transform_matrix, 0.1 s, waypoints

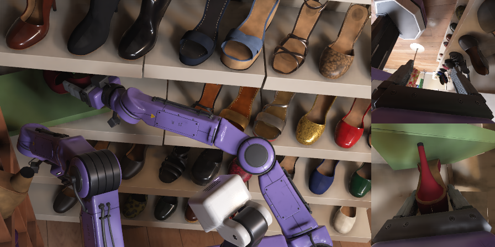R 672 252 405, 75 61 -26, -63 78 1, 70. L 472 248 209, -19 -65 -74, 96 -28 0, 94. Camera -265 263 1479, 56 -21 -80, -21 -97 10
right matrix: -0.207 -0.630 0.748 0.672 -0.155 0.776 0.611 0.252 -0.966 0.010 -0.259 0.405; gripper: 0.070
left matrix: 0.205 0.960 -0.192 0.472 0.708 -0.281 -0.648 0.248 -0.676 -0.003 -0.737 0.209; gripper: 0.094

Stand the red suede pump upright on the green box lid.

right matrix: -0.201 -0.638 0.744 0.672 -0.156 0.770 0.618 0.252 -0.967 0.008 -0.254 0.405; gripper: 0.094
left matrix: 0.199 0.961 -0.194 0.471 0.700 -0.278 -0.658 0.248 -0.686 -0.004 -0.728 0.210
